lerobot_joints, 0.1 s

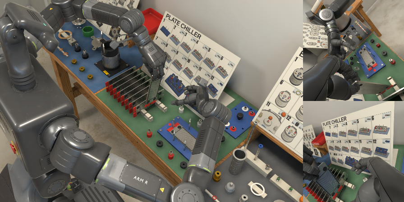R joints 60 55 -51 96 112 -56 31, 497 -148 184, -36 78 -52, 93 31 -18, 77, tips 15 1 124, 24 93 125, 6 93 125, -10 40 66, -21 39 60. L joints 100 28 -85 99 98 -59 -18, 468 -23 218, 15 1 -99, -7 100 0, 0, tips 15 -41 124, 24 -55 125, 6 -55 125, -10 -42 56, -22 -41 51. Torso joints 252. Base. Camera -105 -747 1103, 41 53 -75, 79 -61 0
{"right_j1.pos": 60.0, "right_j2.pos": 54.9, "right_j3.pos": -51.2, "right_j4.pos": 95.5, "right_j5.pos": 111.6, "right_j6.pos": -56.4, "right_j7.pos": 31.1, "right_grip.pos": 80, "right_thumb_x.pos": 15.1, "right_thumb_y.pos": 1.0, "right_thumb_z.pos": 124.3, "right_index_x.pos": 24.1, "right_index_y.pos": 93.0, "right_index_z.pos": 125.4, "right_middle_x.pos": 6.1, "right_middle_y.pos": 92.7, "right_middle_z.pos": 125.5, "right_ring_x.pos": -9.9, "right_ring_y.pos": 40.0, "right_ring_z.pos": 66.3, "right_little_x.pos": -21.4, "right_little_y.pos": 39.1, "right_little_z.pos": 59.7, "left_j1.pos": 100.2, "left_j2.pos": 27.8, "left_j3.pos": -85.3, "left_j4.pos": 98.7, "left_j5.pos": 98.5, "left_j6.pos": -58.9, "left_j7.pos": -17.8, "left_grip.pos": 0, "left_thumb_x.pos": 14.9, "left_thumb_y.pos": -40.6, "left_thumb_z.pos": 124.3, "left_index_x.pos": 23.8, "left_index_y.pos": -54.7, "left_index_z.pos": 125.4, "left_middle_x.pos": 6.0, "left_middle_y.pos": -55.3, "left_middle_z.pos": 125.3, "left_ring_x.pos": -9.8, "left_ring_y.pos": -42.0, "left_ring_z.pos": 56.1, "left_little_x.pos": -21.7, "left_little_y.pos": -41.2, "left_little_z.pos": 51.1, "t1.pos": 251.6, "forward.pos": 0.0, "left.pos": 0.0, "turn_left.pos": 0.0}

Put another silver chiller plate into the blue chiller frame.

{"right_j1.pos": 57.3, "right_j2.pos": 52.2, "right_j3.pos": -48.2, "right_j4.pos": 91.9, "right_j5.pos": 118.9, "right_j6.pos": -56.9, "right_j7.pos": 27.9, "right_grip.pos": 80, "right_thumb_x.pos": 15.1, "right_thumb_y.pos": 0.7, "right_thumb_z.pos": 124.3, "right_index_x.pos": 24.1, "right_index_y.pos": 93.1, "right_index_z.pos": 125.4, "right_middle_x.pos": 6.0, "right_middle_y.pos": 92.8, "right_middle_z.pos": 125.5, "right_ring_x.pos": -10.0, "right_ring_y.pos": 40.5, "right_ring_z.pos": 65.6, "right_little_x.pos": -21.2, "right_little_y.pos": 39.1, "right_little_z.pos": 59.7, "left_j1.pos": 106.3, "left_j2.pos": 25.9, "left_j3.pos": -85.8, "left_j4.pos": 101.4, "left_j5.pos": 92.5, "left_j6.pos": -60.0, "left_j7.pos": -4.1, "left_grip.pos": 0, "left_thumb_x.pos": 16.1, "left_thumb_y.pos": -53.3, "left_thumb_z.pos": 119.5, "left_index_x.pos": 22.3, "left_index_y.pos": -48.5, "left_index_z.pos": 123.1, "left_middle_x.pos": 5.6, "left_middle_y.pos": -49.9, "left_middle_z.pos": 122.7, "left_ring_x.pos": -10.4, "left_ring_y.pos": -41.5, "left_ring_z.pos": 56.7, "left_little_x.pos": -21.0, "left_little_y.pos": -40.4, "left_little_z.pos": 51.7, "t1.pos": 251.7, "forward.pos": -0.1, "left.pos": -0.1, "turn_left.pos": 0.0}
